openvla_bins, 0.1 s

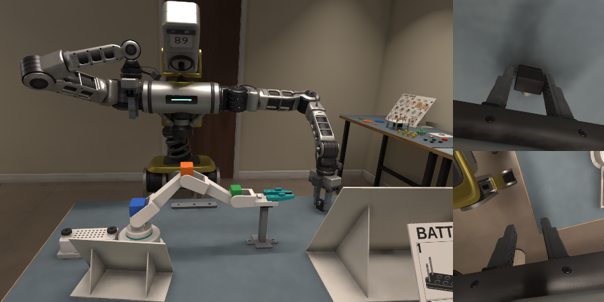R -316 -126 1034, -4 96 28, 8 28 -96, 35. L 348 195 1114, -4 96 28, 45 27 -85, 41. Base. Camera 513, 4 -96 -28

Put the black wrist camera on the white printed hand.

128 128 128 128 128 128 81 128 128 128 128 128 128 1 128 128 128
